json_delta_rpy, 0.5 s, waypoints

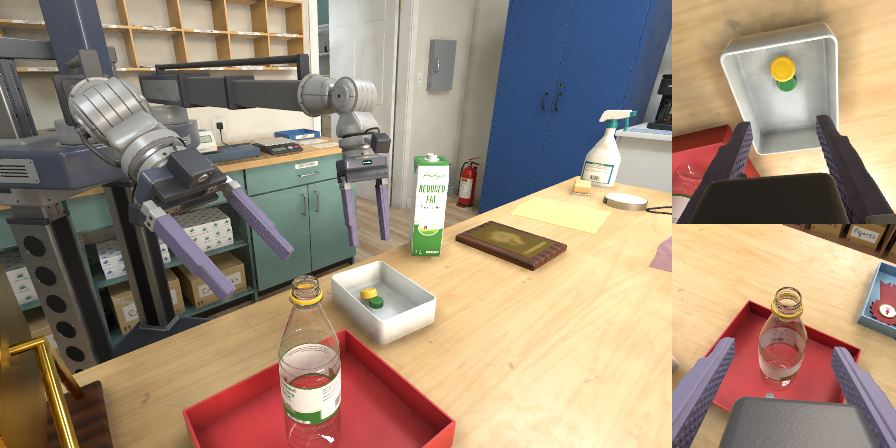R 655 -676 216, 74 -30 -61, -38 -92 0, 80. L 761 -409 133, 14 -25 -96, 83 55 -2, 52. Camera 787 -987 398, -14 91 -39, 99 14 -2

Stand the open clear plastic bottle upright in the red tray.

{"done": true}
